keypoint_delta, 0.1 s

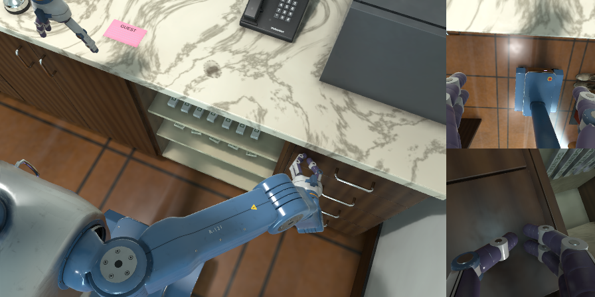R 272 1125 439, 12 40 91, -94 -25 23, 6, tips 0 -12 146, 12 11 147, -12 11 147. L -402 786 650, 0 100 0, 92 0 -40, 126, tips 0 75 145, 12 -74 147, -12 -74 147. Camera 1208, 0 92 39, 100 0 0

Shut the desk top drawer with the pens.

R502501505505501498497499500t500500500i500500500m500500500 L500500500
